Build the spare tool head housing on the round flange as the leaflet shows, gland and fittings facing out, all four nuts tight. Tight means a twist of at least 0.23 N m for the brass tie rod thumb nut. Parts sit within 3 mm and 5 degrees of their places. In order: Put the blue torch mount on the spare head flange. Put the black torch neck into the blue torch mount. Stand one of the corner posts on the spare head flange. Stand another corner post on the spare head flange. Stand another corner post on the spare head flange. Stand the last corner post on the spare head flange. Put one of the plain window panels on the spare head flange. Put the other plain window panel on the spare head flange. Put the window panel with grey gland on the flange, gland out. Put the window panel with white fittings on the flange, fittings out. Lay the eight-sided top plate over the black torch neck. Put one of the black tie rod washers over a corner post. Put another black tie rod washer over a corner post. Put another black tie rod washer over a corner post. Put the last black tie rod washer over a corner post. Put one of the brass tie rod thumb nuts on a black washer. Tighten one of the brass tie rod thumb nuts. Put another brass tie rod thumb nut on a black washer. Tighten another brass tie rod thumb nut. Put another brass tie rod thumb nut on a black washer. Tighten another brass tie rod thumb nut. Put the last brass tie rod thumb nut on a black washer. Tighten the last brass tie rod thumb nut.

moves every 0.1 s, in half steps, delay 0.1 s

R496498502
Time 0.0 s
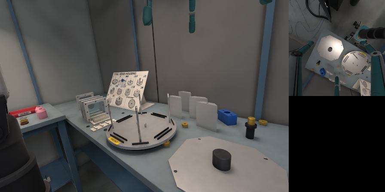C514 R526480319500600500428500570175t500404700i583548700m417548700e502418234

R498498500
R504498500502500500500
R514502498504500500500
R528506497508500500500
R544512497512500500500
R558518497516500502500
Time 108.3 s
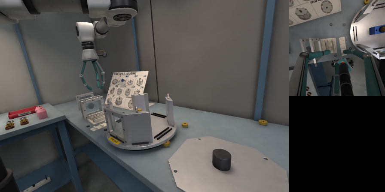C514 R426525436500600503511503401052t500468700i528516700m472516699e483450366

B504515543
B503510529
B501505514
hold
hold
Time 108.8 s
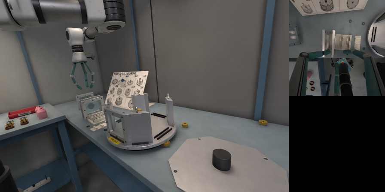C514 R407525451500600503525503403052t500468700i528516700m472516699e473450388

hold
hold
hold
hold
hold
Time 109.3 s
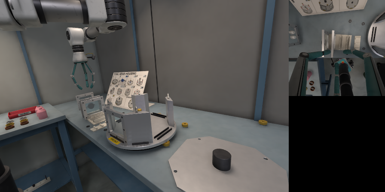C514 R407525450499600504525504403052t500468700i528516700m472516699e473450388

hold
hold
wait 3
R502516508500488500500t500505500i496498500m504498500
R506538518498472500500
R507566534496446498500t500504500m504498500
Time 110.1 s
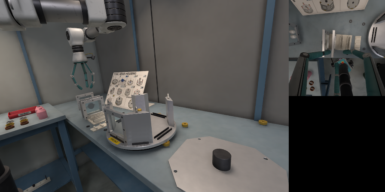C514 R407526451499600504527504404046t500471700i526515699m474515699e473450388

R507582546494430498500t500508498i489494497m510494497
R505576544496434498500t500501500i499499500m501499500
R501558534498450498500i502501501m498501501
R500536522500470498500t500496501
R498520510500484498500
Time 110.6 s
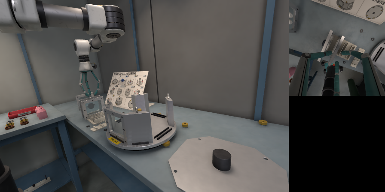C514 R409539458500600500561500421039t500474699i522513699m477513699e470456394

hold
R498502502
hold
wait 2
R494510498500498500500
R492522498
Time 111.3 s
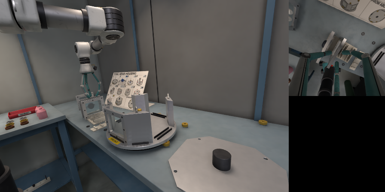C514 R409541459500600500565500424041t500473699i523513700m477513699e469457395

R492536500
R492540502
R494532502
R492520504
hold
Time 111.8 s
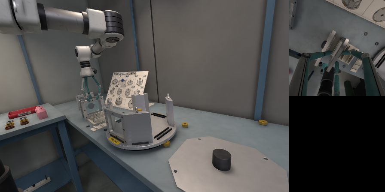C514 R408548460500600500566500425041t500473699i523513700m477513699e468460396

hold
hold
hold
Rt500513500i492495500m508496500
R498498498t500514500
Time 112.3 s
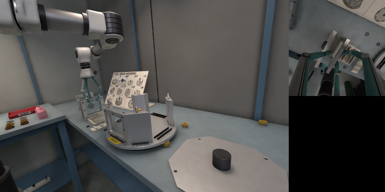C514 R408549460500600500566500424040t500474699i523513700m477513699e468461397

Rt500514499
Rt500516497
Rt500516496m501499500
Rt500517496i498497499m501496500
Rt500518494i497492498m502492499
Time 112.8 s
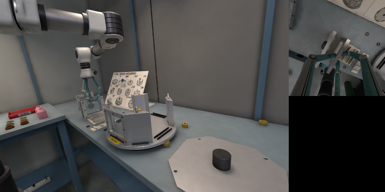C514 R408549460500600500566500424020t500493699i516513700m484513700e468461397

Rt500519493i497487497m502487498
Ri496482496m503482497
Ri495478494m504479495
hold
hold
hold
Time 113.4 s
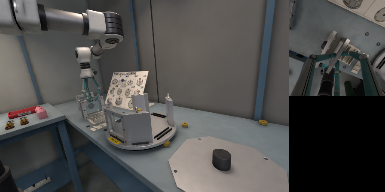C514 R408549460500600500566500425018t500491700i516510699m484510700e468461397

R498486498
R498474498
R498458498
R500446496e510472488
R518434484
